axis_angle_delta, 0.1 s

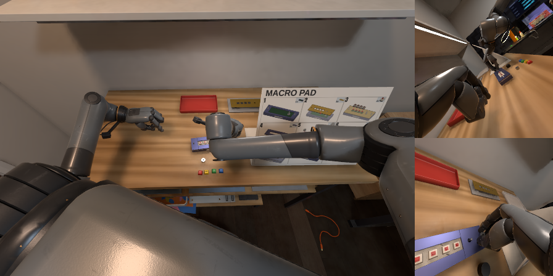R 496 88 43, 1 0 -100, 96 -30 1, 7, tips 17 35 124, 24 58 126, 6 58 125, -13 40 63. L 420 359 66, 25 -47 -85, -40 75 -53, 0, tips 23 -44 81, 23 -47 124, 6 -44 75, -13 -41 67. Head 22 56. Camera 116 27 596, 52 21 -83, 37 -93 0

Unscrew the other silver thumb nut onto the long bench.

right position: 0.0 -0.1 -0.1; rotation: 0.00 0.02 1.00 14.0; gripper: 0.0; thumb: 0.1 1.1 -0.3; index: -0.1 -0.8 -0.3; middle: 0.0 -0.4 -0.2; ring: 0.0 0.0 -0.2
left position: 0.0 0.0 0.0; thumb: 0.0 0.0 0.0; index: 0.0 0.0 0.0; middle: 0.0 0.0 0.1; ring: 0.0 0.0 0.0
